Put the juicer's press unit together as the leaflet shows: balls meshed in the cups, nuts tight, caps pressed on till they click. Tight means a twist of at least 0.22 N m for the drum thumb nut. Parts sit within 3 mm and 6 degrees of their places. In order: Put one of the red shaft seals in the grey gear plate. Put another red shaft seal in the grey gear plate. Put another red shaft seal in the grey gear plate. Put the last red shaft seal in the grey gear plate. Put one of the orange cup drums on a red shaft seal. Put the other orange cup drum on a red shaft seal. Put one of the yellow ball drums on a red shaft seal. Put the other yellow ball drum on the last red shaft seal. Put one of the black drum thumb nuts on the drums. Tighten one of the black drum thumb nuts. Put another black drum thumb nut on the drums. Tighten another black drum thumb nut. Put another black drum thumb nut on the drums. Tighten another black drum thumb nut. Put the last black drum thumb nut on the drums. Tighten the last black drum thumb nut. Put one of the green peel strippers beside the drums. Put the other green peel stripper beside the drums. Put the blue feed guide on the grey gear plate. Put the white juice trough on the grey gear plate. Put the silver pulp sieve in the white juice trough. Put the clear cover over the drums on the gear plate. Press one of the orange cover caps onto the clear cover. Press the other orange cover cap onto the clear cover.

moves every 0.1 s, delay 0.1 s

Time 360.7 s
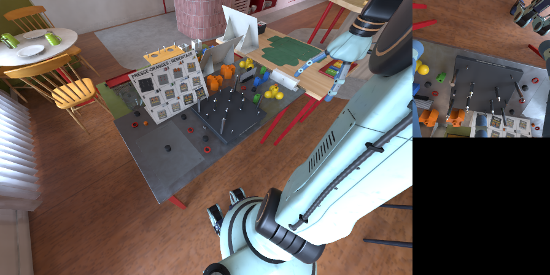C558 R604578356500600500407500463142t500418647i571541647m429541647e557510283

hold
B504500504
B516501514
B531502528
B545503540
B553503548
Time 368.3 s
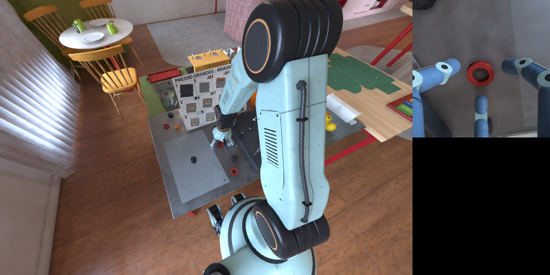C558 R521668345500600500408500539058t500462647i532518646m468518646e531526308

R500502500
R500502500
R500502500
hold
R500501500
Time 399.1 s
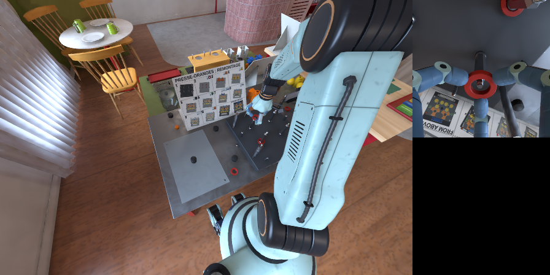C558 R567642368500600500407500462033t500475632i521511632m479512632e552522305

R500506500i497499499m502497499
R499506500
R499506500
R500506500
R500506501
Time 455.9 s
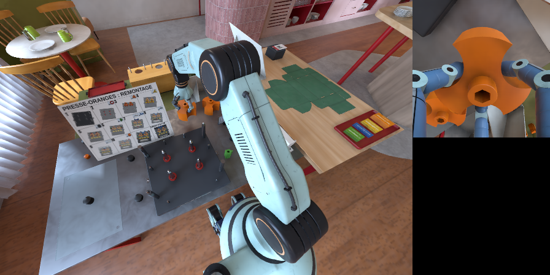C558 R473639389500600500437500577048t500470646i528516646m471517646e513544318

R499457491499504500500
R496460485500505500500
R493466476500505500500
R491475467500505500500
R488484461500504500500
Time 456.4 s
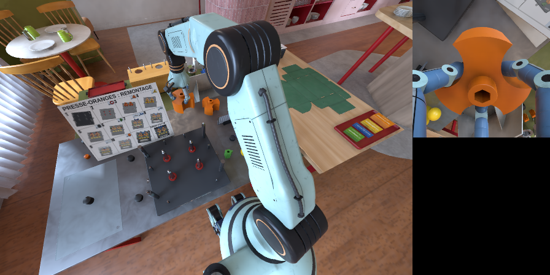C558 R472618381500600500443500582048t500470646i528517646m471517646e516533310

R487492458499504500500
R486496458499504500500
R486498458500504500500
R486500457500504500500
R486500458499504500500
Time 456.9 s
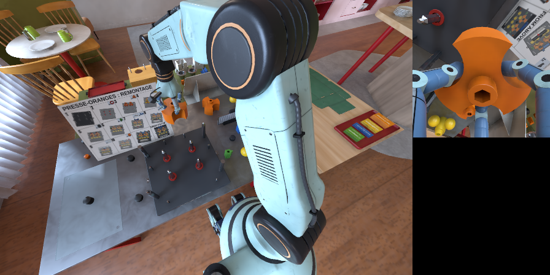C558 R464614359499600500450499587048t500470646i528517646m471517646e517522296

R485499459499504500500
R485499459499504500500i475484488m526483488
R486499458499504500500
R487500459499503500500
R489501463500503500500
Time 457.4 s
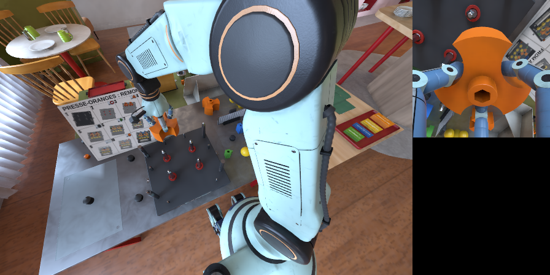C558 R456614336500600500457500590048t500470646i528516646m471517646e518517286

R491506470
R493512477499502500500
R496516486
R499517493
R500514498
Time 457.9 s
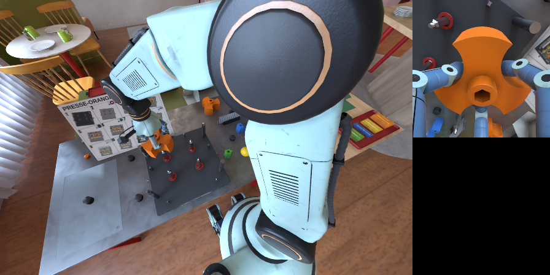C558 R451619321500600500461500592048t500470646i528516646m471517646e517516282

R501511500
R501506500
R500502500
hold
hold
